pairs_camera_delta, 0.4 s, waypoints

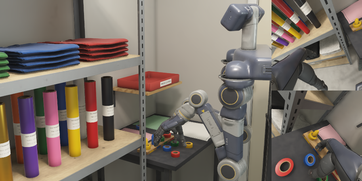R 170 270 1831, 2 97 22, -97 -4 26, 71, tips 15 4 124, 24 90 126, 6 90 125, -10 40 66, -22 39 60. L 149 225 1444, 2 97 22, 97 4 -26, 96, tips 15 12 123, 21 -106 124, 4 -106 125, -13 -107 122, -28 -104 102. Base. Camera 1490, -2 -97 -22

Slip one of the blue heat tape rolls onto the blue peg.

R: position x=+0 y=+7 z=-1 rotation rx=+0.0 ry=+0.0 rz=+0.1 grip=-8 thumb thumb_x=+0 thumb_y=+6 thumb_z=+0 index index_x=+0 index_y=-2 index_z=+0 middle middle_x=+0 middle_y=-5 middle_z=+0 ring ring_x=+0 ring_y=+0 ring_z=+0 little little_x=+0 little_y=+0 little_z=+0 | L: position x=+0 y=+0 z=+0
